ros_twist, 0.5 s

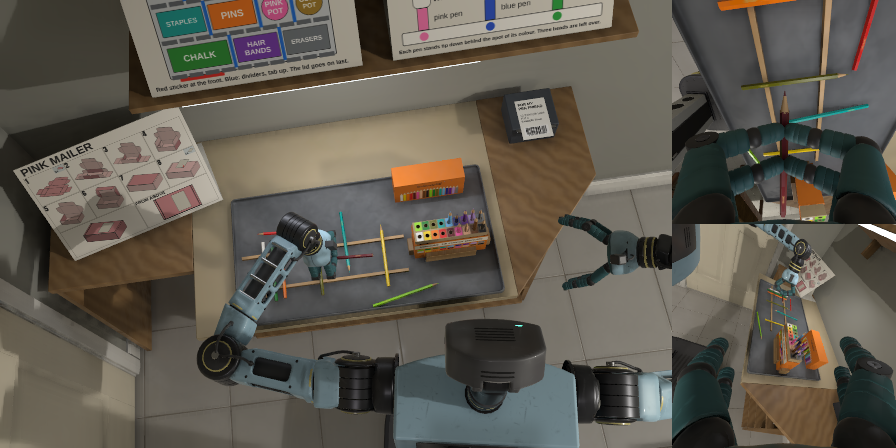R 356 -180 318, 15 88 -45, 87 10 49, 112, tips 19 -66 131, 19 66 131, -19 66 131, -19 -66 131. L 403 335 103, 6 -20 -98, 100 5 5, 0, tips 19 7 108, 19 -7 108, -19 -7 108, -19 7 108. Base. Camera -169 115 1729, 38 12 -92, 6 -99 -10

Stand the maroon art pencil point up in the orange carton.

right_twist: {linear: {x: 0.000, y: 0.000, z: 0.000}, angular: {x: 0.00, y: 0.00, z: 0.00}}
right_gripper: {position: 0.112}
right_thumb: {thumb_x: 0.000, thumb_y: 0.000, thumb_z: 0.000}
right_index: {index_x: 0.000, index_y: 0.000, index_z: 0.000}
right_middle: {middle_x: 0.000, middle_y: 0.000, middle_z: 0.000}
right_ring: {ring_x: 0.000, ring_y: 0.000, ring_z: 0.000}
left_twist: {linear: {x: 0.025, y: -0.086, z: 0.059}, angular: {x: -0.10, y: -0.50, z: -1.29}}
left_gripper: {position: 0.000}
left_thumb: {thumb_x: 0.000, thumb_y: 0.000, thumb_z: 0.000}
left_index: {index_x: 0.000, index_y: 0.000, index_z: 0.000}
left_middle: {middle_x: 0.000, middle_y: 0.000, middle_z: 0.000}
left_ring: {ring_x: 0.000, ring_y: 0.000, ring_z: 0.000}
cmd_vel: {linear: {x: 0.000, y: 0.000}, angular: {z: 0.000}}
